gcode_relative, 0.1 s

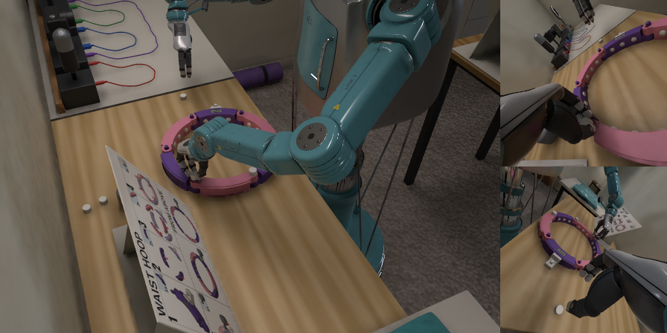R 411 -300 127, 0 -1 -100, 17 98 -1, 53, tips 15 13 125, 21 80 125, 4 81 126. L 464 90 59, 0 1 -100, -50 87 1, 13, tips 16 -31 124, 22 -58 125, 4 -60 125. Base. Camera 555 922 897, -20 -68 -70, -96 27 0

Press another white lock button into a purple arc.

T1 G91 G1 X0.0 Y0.0 Z0.0 A0.0 B0.0 C0.0 S52.4
T2 G91 G1 X0.0 Y0.0 Z0.0 A0.0 B0.0 C0.0 S0.4
T2 M100 (thumb) 0.0 -3.9 -2.0
T2 M100 (index) 0.0 2.1 -1.1
T2 M100 (middle) -0.1 1.1 -1.1
